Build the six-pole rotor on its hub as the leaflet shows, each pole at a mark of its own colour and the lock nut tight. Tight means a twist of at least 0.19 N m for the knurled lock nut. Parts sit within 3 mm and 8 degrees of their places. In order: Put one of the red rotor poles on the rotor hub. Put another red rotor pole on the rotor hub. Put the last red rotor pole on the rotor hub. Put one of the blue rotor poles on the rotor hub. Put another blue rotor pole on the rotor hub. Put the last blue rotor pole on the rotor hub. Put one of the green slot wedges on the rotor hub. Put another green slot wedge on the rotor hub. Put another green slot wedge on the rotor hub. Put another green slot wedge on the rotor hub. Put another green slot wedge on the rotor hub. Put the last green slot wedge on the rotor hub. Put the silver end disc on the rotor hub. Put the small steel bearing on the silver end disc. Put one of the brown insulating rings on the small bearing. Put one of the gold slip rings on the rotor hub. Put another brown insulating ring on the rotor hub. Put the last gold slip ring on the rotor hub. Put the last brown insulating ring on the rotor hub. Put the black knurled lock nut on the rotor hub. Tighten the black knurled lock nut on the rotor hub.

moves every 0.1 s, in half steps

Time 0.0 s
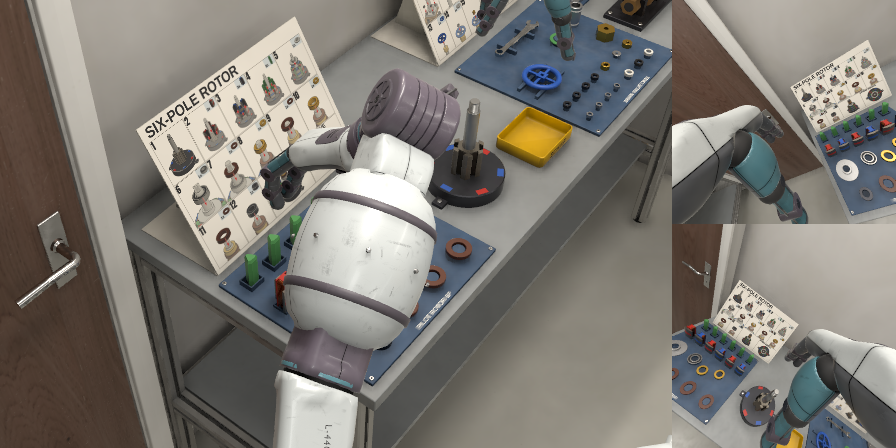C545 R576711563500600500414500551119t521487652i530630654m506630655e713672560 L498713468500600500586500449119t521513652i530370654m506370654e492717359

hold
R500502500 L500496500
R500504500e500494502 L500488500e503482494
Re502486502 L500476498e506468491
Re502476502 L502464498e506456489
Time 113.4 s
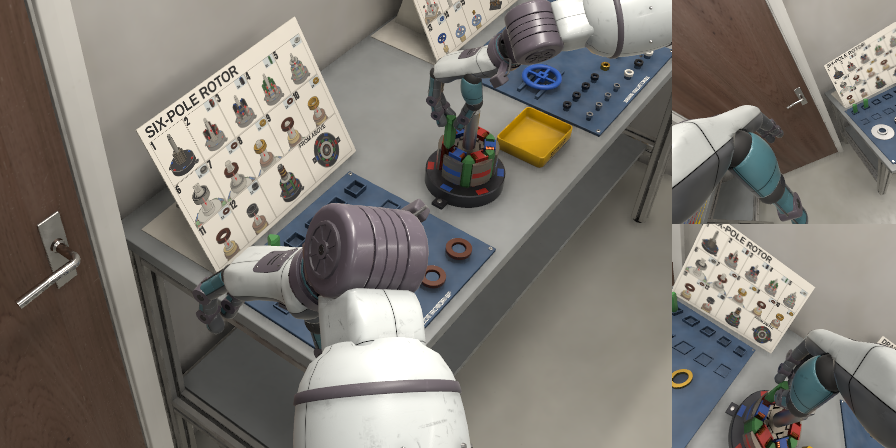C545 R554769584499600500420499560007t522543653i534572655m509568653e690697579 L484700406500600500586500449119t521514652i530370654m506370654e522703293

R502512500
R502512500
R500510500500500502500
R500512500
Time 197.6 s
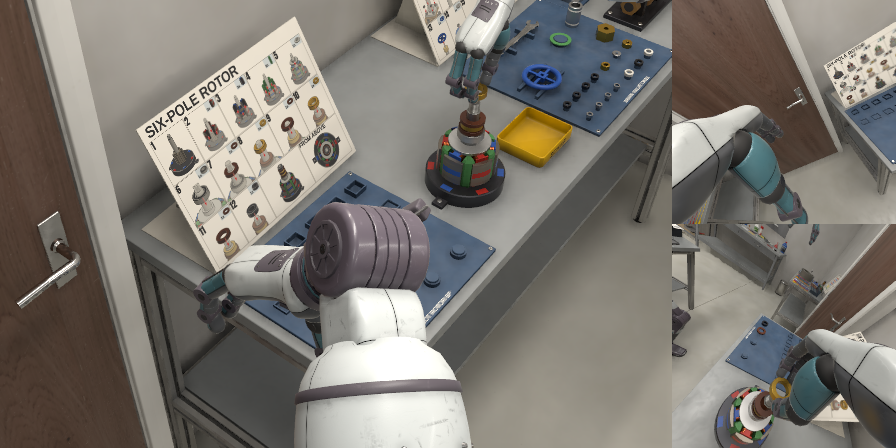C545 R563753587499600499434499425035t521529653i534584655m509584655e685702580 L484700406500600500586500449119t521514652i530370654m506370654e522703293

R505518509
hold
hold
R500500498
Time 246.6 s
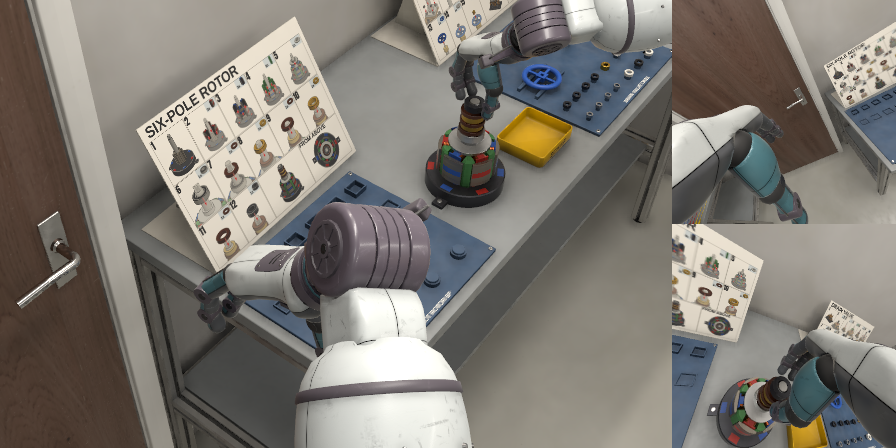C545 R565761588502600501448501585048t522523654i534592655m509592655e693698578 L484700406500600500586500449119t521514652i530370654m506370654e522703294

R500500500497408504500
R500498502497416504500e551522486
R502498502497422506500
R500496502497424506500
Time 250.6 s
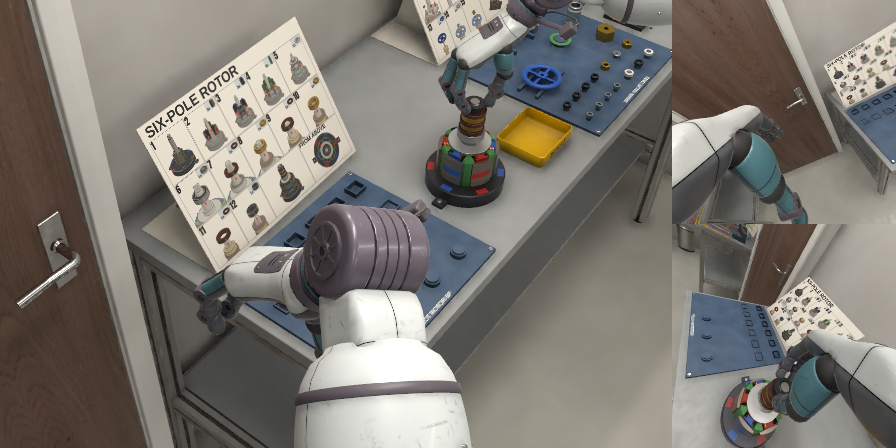C545 R564761587501600499400501490027t522535653i535582654m508584654e701702576 L484700406500600500586500449119t521514652i530370654m506370654e522703293

R500500502502572502500e522500491
R499500504502572500500
R501500504502574500500
R501500504502576500500
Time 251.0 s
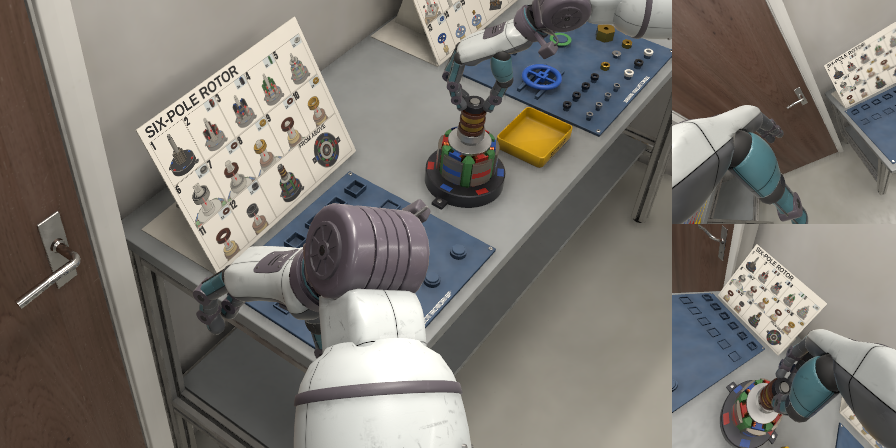C545 R564761587500600499408500539027t523535653i535582654m508583654e704702576 L484700406500600500586500449119t521514652i530370654m506370654e522703293

R501500504502580500500
R501502504502586498500
R501502504500590498500e433466513
R501502504500600498500 Le500502500
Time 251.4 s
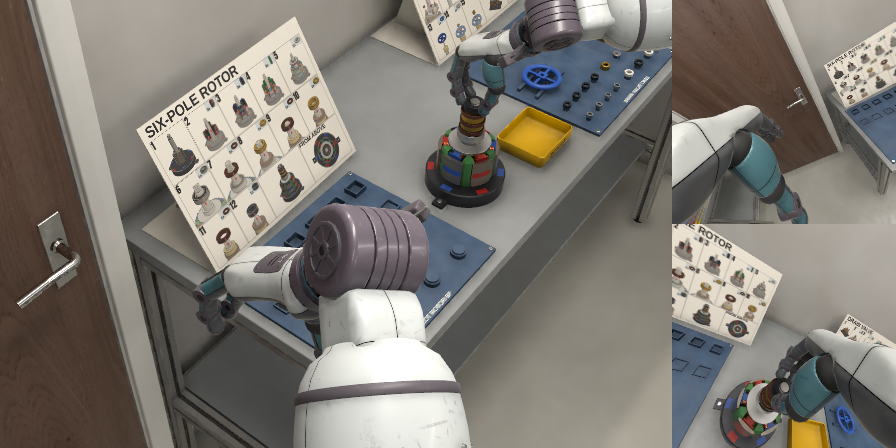C545 R564761587499600499444500583027t523535653i535582654m508583654e695698578 L484700406500600500586500449119t521514652i530370654m506370654e522703293

R501500504501610496500
R501502504501618496500t499528490m500486494
R502502502501622496500t501525492i497489496m500488495
R504500503501608494500t503511498i499496499m500495498e378476500
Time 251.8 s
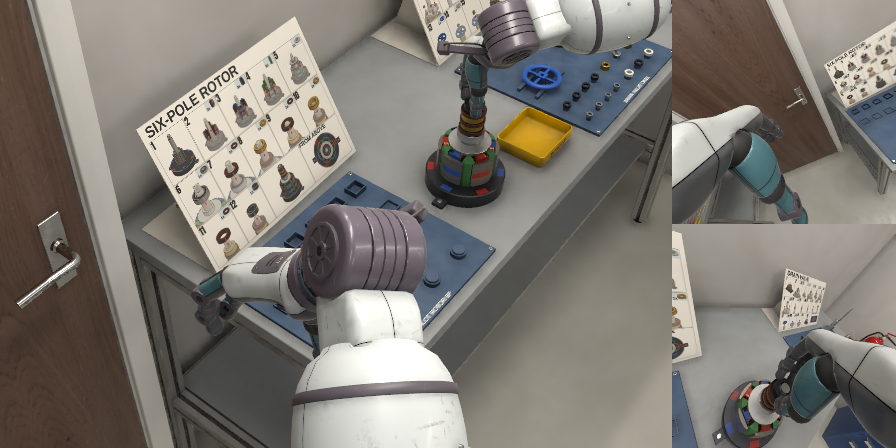C545 R563761588498600499518501598028t517534653i535579654m509584654e673691580 L484701406500600500586500449119t521514652i530370654m506370654e522703293

R504500501500472500500t506501500i500502500m499499500e531504499 Le500500500
Rt508500501i500503501m499500501
Rt506500500m500501500
Ri500502500
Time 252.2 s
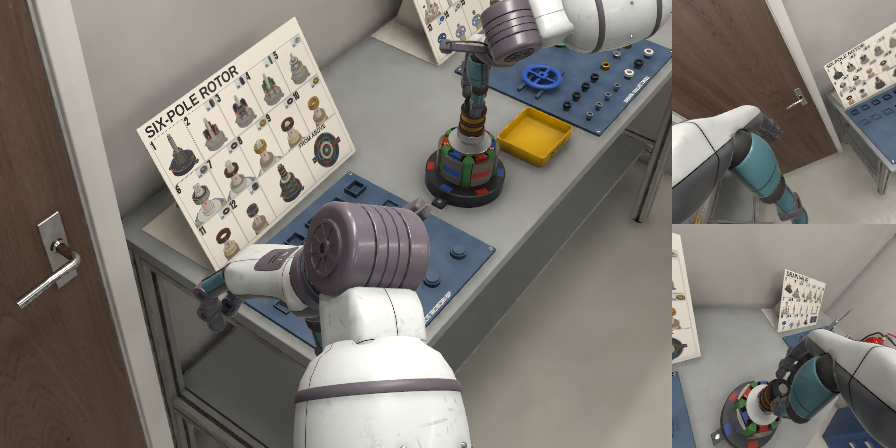C545 R564760588497600499506501600033t522530654i535583655m508584655e676691579 L485700406500600500586500449119t521514652i530370654m506370654e522703293

Rt500500499i500502500m500503500
Rt499502500i498500500m501499500
R496504497500506498500t500501500m501495500
R498504498501516496500
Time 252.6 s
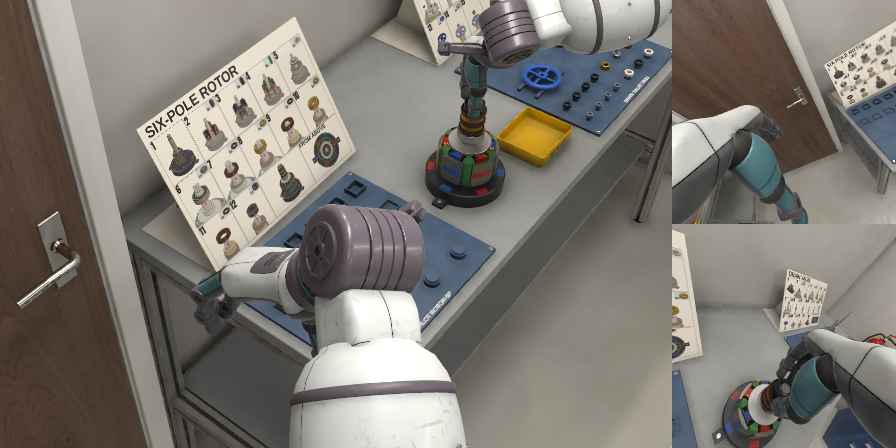C545 R563761588498600499507501600033t521530653i534583655m509584655e676691580 L483701406500600500586500449119t521514652i530370654m506370654e522703293

R496504497501524494500t500504499i500499499m500499499
R494504497501526496500t501515496i499493498m499494497
R494504497500526498500t502526493i499488497m499489495
R496502497500526500500t504530491i498486497m499485495
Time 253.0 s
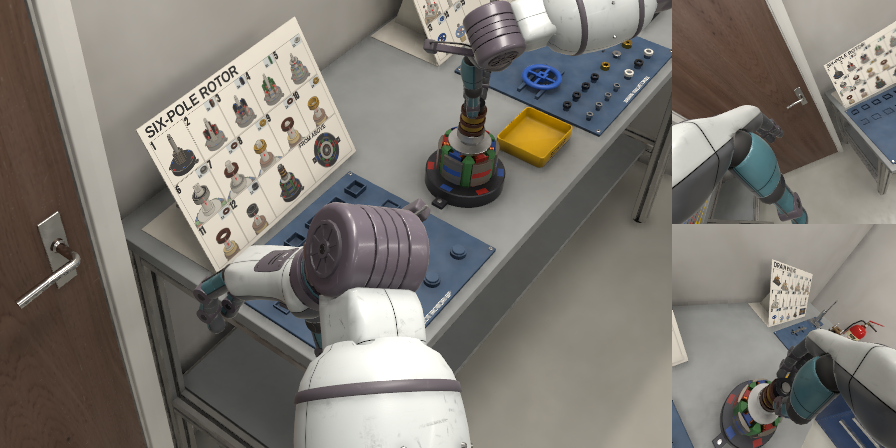C545 R563762588500600500524500597029t519533652i533581654m509585654e669690580 L484700406500600500586500449119t521514652i530370654m506370654e522703294

R500502500500526500500e470488497
R500502500498526500500t507528491i498487496m499484494 Le500500500
R500502498498526498500e472498499
R500502498498526498500t510528491
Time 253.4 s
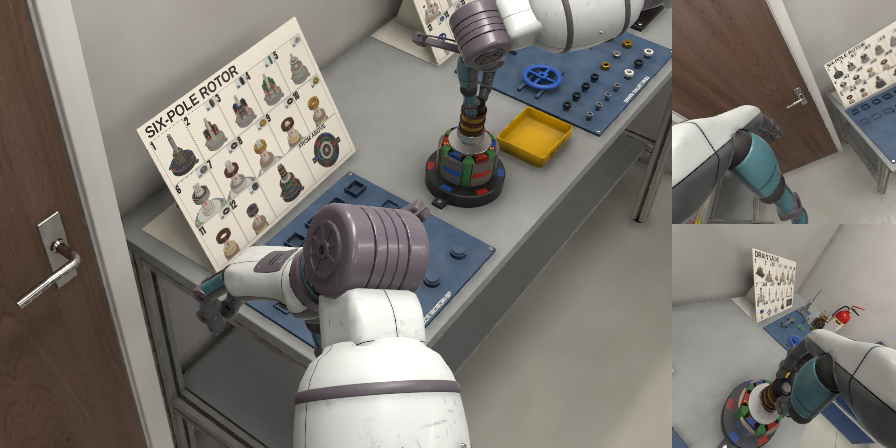C545 R563761588500600500540500591028t516535652i534580654m509585654e664688579 L484700406500600500586500449119t521514652i530370654m506370654e522703293

R502500500500498500500e502500500
Re512490498 L502498498
Rt514528491
hold
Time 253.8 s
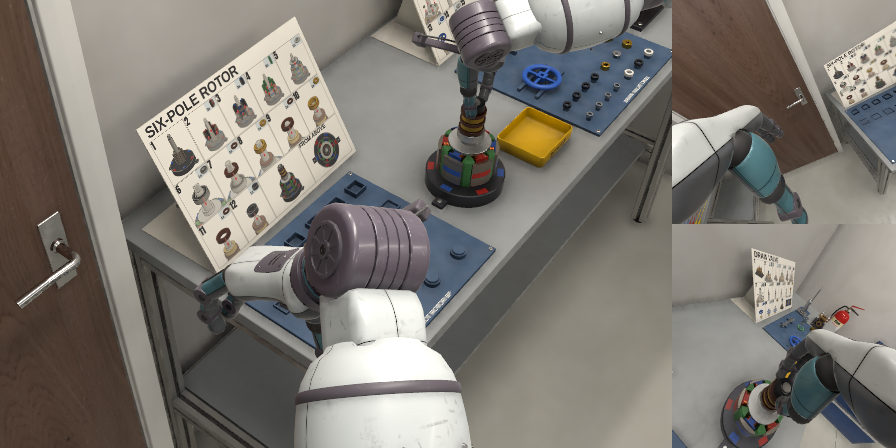C545 R563762588500600500539500592027t517534652i534580654m509584654e664688579 L484701406500600500586500449119t521514652i530370654m506370654e522703294

hold
R502498498498498500500t510523494i498490498m500487496
R507498495498496500500t504509498i499496499m500495498
R507498495498496500500t499500500i500500499m499500500
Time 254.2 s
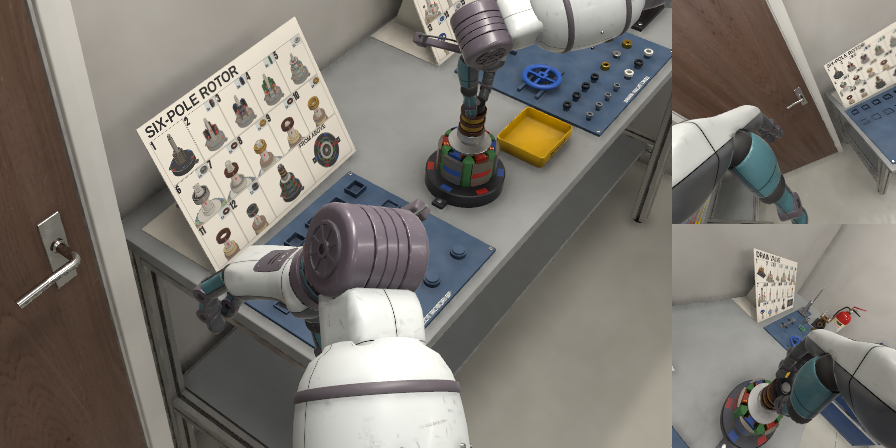C545 R563761587500600500537500593028t518534653i535581654m509585654e665688579 L484700406500600500586500449119t521514652i530370654m506370654e522703294

R507498497500498500500t499499500i500500499m499500500
R505498497500498500500i499500500m500501500
R505496497m501500500
R504478499t500499500i499500500m500502500
